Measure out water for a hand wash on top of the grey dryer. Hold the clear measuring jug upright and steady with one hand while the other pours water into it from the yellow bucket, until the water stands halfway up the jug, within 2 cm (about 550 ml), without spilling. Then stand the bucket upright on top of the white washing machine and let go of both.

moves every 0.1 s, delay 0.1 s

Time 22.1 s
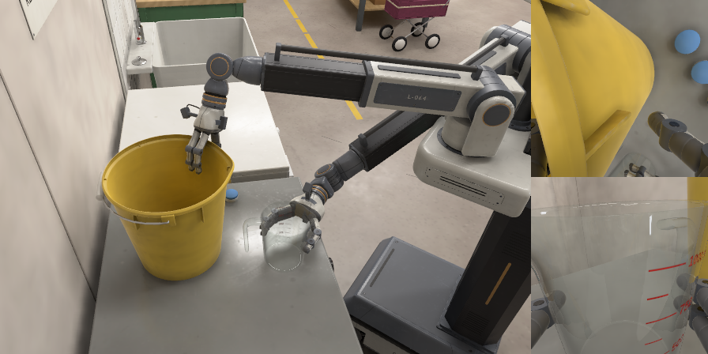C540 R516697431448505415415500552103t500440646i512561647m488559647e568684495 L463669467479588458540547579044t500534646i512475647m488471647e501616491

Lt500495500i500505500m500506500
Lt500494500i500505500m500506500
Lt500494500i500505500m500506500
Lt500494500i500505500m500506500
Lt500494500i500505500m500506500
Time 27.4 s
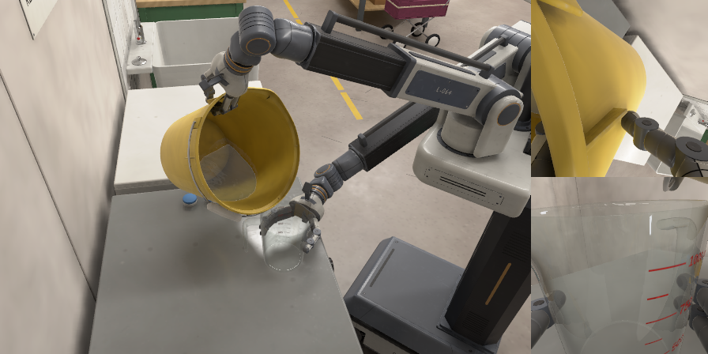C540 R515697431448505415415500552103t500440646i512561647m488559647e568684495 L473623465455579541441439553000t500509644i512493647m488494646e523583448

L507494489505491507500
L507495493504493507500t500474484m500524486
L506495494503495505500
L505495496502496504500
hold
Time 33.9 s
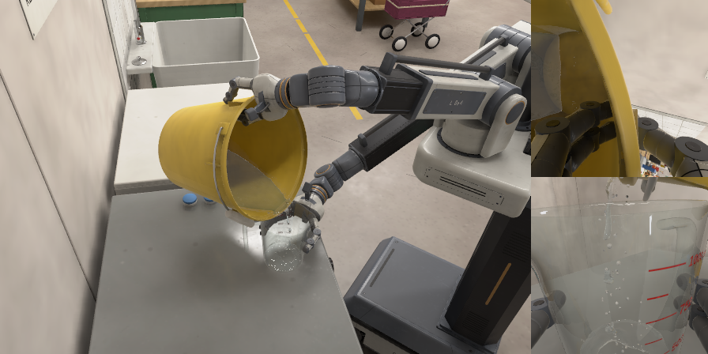C540 R515697431448505415415500552103t500440646i512561647m488559647e568684495 L483618456427544553463410524000t500509644i512493646m488493646e550597436

L503495500501500502500
L503495500501500502500t500477487i500529481
hold
L503496500501500502500
hold
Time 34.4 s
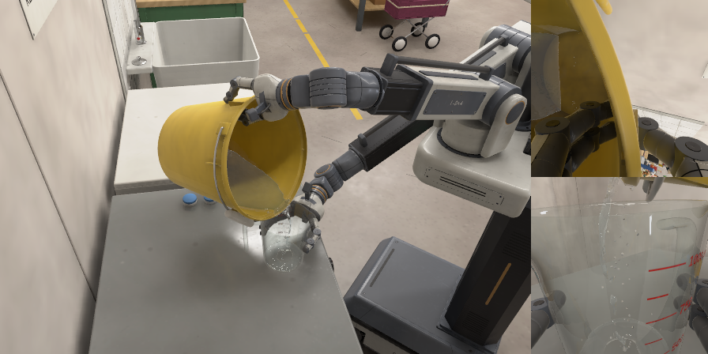C540 R515697431448505415415500552103t500440646i512561647m488559647e568684495 L484618456426542553465409523000t500509644i512493646m488493646e550598436

L503496500501500502500
hold
hold
hold
hold
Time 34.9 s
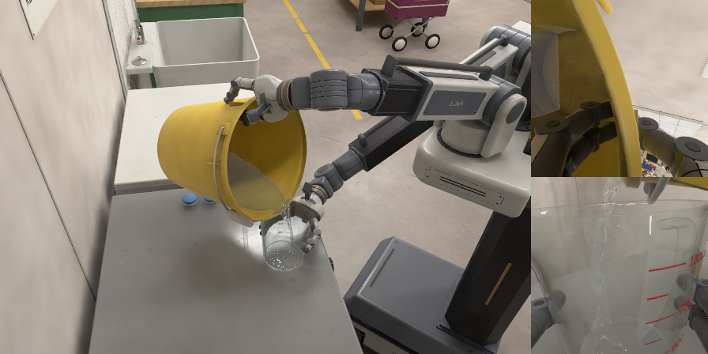C540 R515697431448505415415500552103t500440646i512561647m488559647e568684495 L484618456426541553465409522000t500509644i512493646m488493646e551599436

L502495500501500502500
L503495500
L503495500501500502500
L503496500501500502500
hold
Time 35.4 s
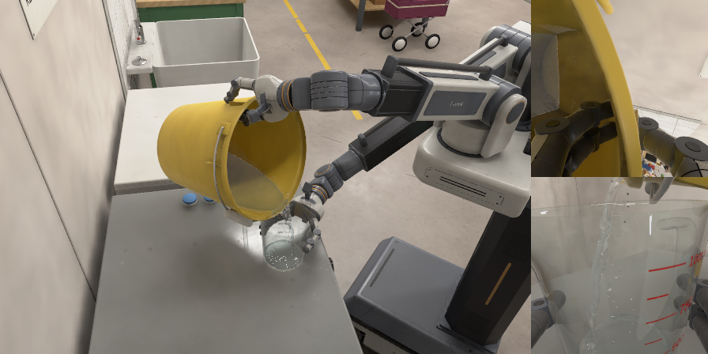C540 R515697431448505415415500552103t500440646i512561647m488559647e568684495 L484617456426540553466408522000t500509644i512493646m488493646e551599435

L503496500501500502500
L503495500
L503495500502500502500
hold
L502496500501500502500
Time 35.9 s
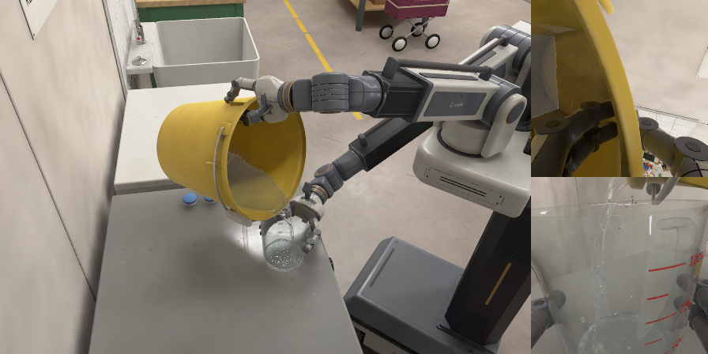C540 R515697431448505415415500552103t500440646i512561647m488559647e568684495 L484617456425539554467408520000t500509644i512493646m488493646e551600435

hold
hold
hold
hold
L503496500
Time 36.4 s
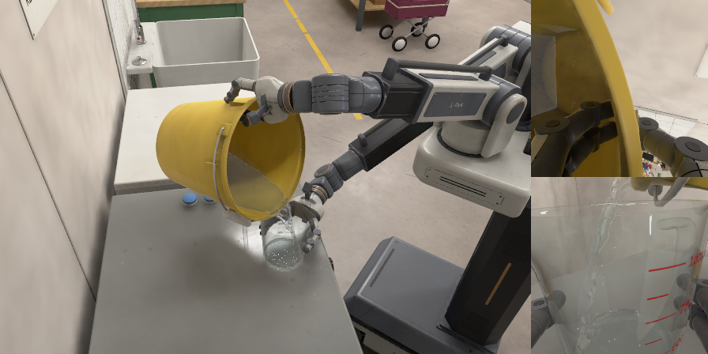C540 R515697431448505415415500552103t500440646i512561647m488559647e568684495 L484617455425538554467408520000t500509644i512493646m488493646e551600435

L504495500
L504495499501500502500
hold
L503496499501500502500
L504496500501500502500
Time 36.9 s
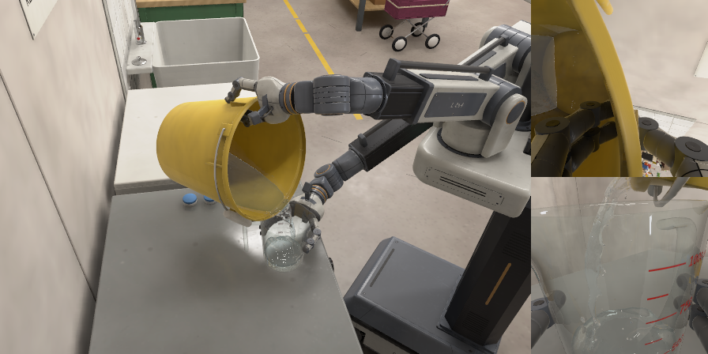C540 R515697431448505415415500552103t500440646i512561647m488559647e568684495 L484617455425538554468407520000t500509644i512493646m488493646e552600435

L504495500
L504495500501500502500
hold
L502496500501500502500
hold
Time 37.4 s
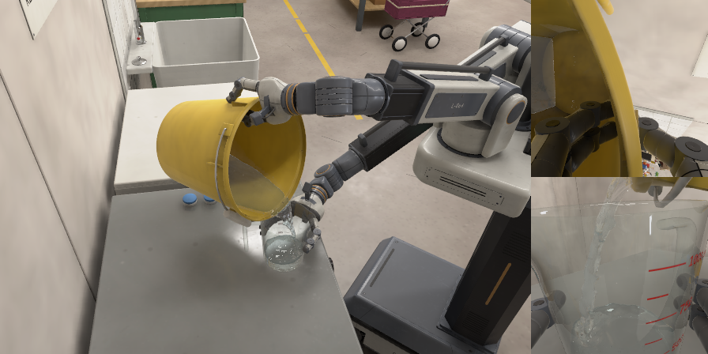C540 R515697431448505415415500552103t500440646i512561647m488559647e568684495 L485617455424536554469407519000t500509644i512493646m488493646e553601434

hold
hold
hold
L503496500i500529480
L504496500501500502500
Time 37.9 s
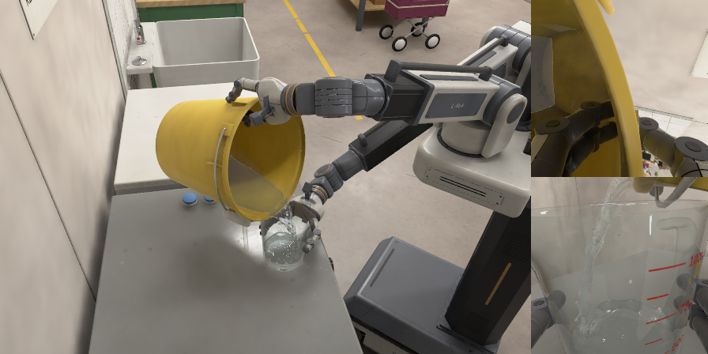C540 R515697431448505415415500552103t500440646i512561647m488559647e568684495 L485617455424536554469407519000t500510644i512493646m488493646e553601434

hold
L504496499501500502500
hold
L504495499501500502500
hold
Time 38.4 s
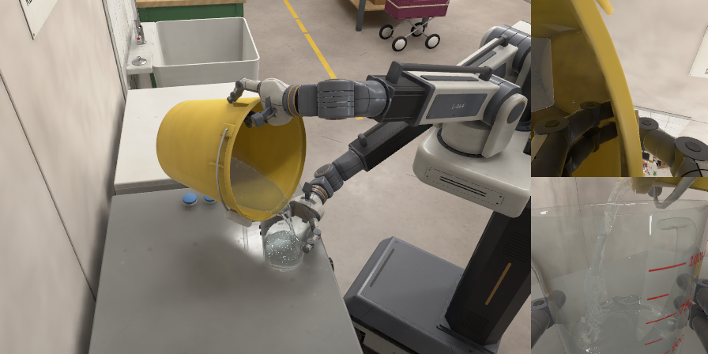C540 R515697431448505415415500552103t500440646i512561647m488559647e568684495 L486616454424534555471406518000t500510644i512493645m488493646e554601434

L503495499501500502500
L503496500
hold
hold
hold
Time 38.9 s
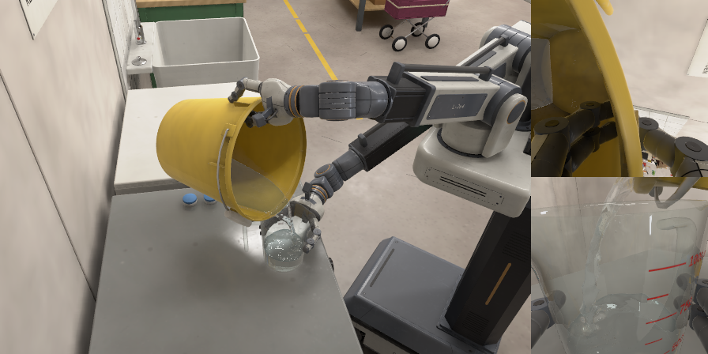C540 R515697431448505415415500552103t500440646i512561647m488559647e568684495 L486616454424534555471406518000t500510644i512493645m488493646e554601434

hold
L502496500501500502500
L503496499
L503496499501500502500
L504496500
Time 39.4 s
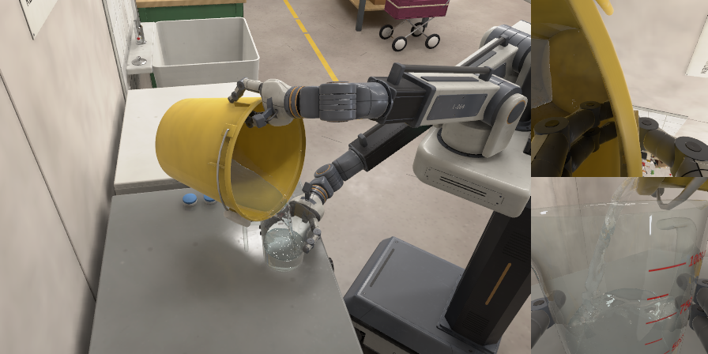C540 R515697431448505415415500552103t500440646i512561647m488559647e568684495 L486616454423532555472405517000t500510644i512493645m488493646e554602433

L504496500501500502500
hold
L503496499501500502500
hold
L503496500501500502500
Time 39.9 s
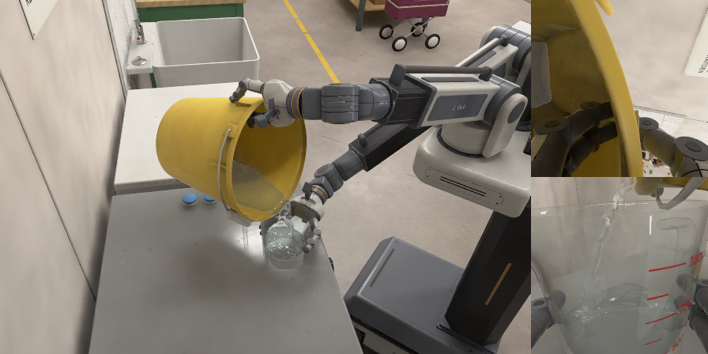C540 R515697431448505415415500552103t500440646i512561647m488559647e568684495 L487616453423531555473405516000t500510644i512494645m488493646e555602433

hold
hold
hold
hold
L502496500498500498500
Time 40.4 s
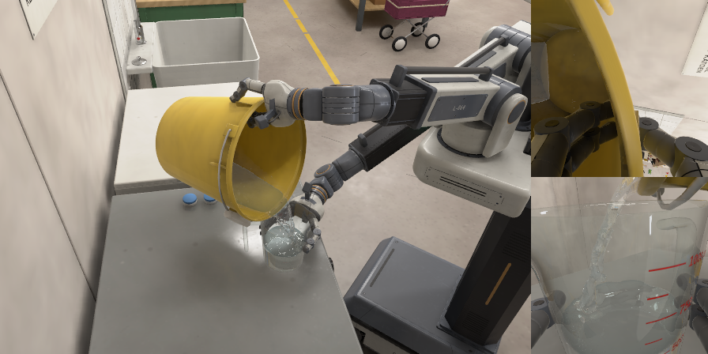C540 R515697431448505415415500552103t500440646i512561647m488559647e568684495 L487616453423531556474405516000t500510644i512494645m488493646e555603433

L502495501496500495500
L498496504493500492500
L493500507492500490500
L487503511490500488500
Rt500539497 L484504514490500487500
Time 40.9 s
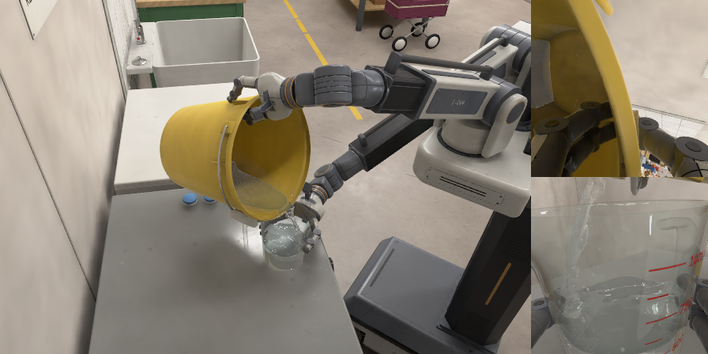C540 R515697431448505415415500552103t500440646i512561647m488559647e568684495 L484617455429549551460413527000t500510644i512494645m488493646e549595436

L484503515490500488500
L485502513491500489500
L488502511492500490500
L490501509493500492500
L494500507494500494500
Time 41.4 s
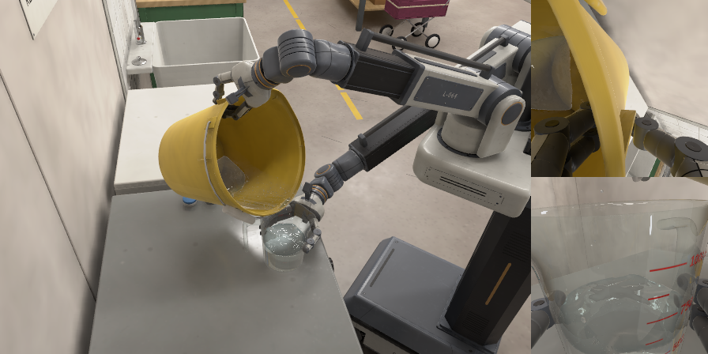C540 R516697431448505415415500552103t500441646i512561647m488560647e568684495 L476621462441569542443428540000t500509644i512494645m488494646e535587445

L496499505496499495500
L498499503497499497500t500478488i500529481m500525486
L500499502498500498500
hold
hold
